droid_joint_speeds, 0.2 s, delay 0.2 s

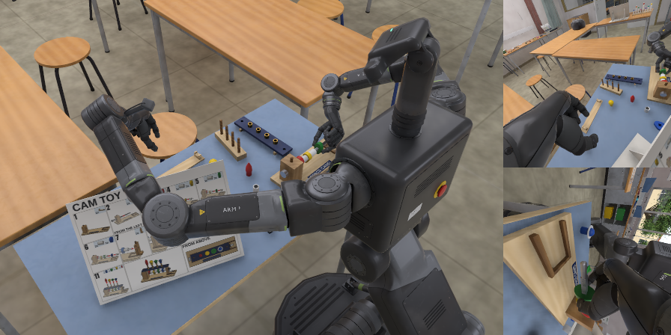R joints 75 53 -101 82 -41 83 -11, 374 -195 810, 5 82 -57, -99 -4 -14, 15, tips 15 26 124, 15 66 125, 6 45 66, -10 42 58, -22 41 53. L joints 84 56 -61 69 110 -83 -20, 537 329 1051, -22 -26 -94, -77 64 0, 23, tips 15 -21 124, 15 -73 125, 6 -43 74, -10 -40 66, -22 -39 60. Torso joints 279. Base. Camera -320 740 1878, 52 -46 -72, -67 -74 0

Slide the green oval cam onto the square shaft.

[0.00, -0.01, 0.00, 0.01, 0.00, -0.01, 0.02, 1.00, 0.000, 0.000, 0.000, 0.000, 0.000, 0.000, 0.000, 0.000, 0.000, 0.000, 0.000, 0.000, 0.000, 0.000, 0.000, 0.00, 0.00, 0.00, 0.01, 0.00, 0.00, 0.00, 0.76, 0.000, 0.000, 0.000, 0.000, 0.000, 0.000, 0.000, 0.000, 0.000, 0.000, 0.000, 0.000, 0.000, 0.000, 0.000, 0.000, 0.000, 0.000, 0.00]
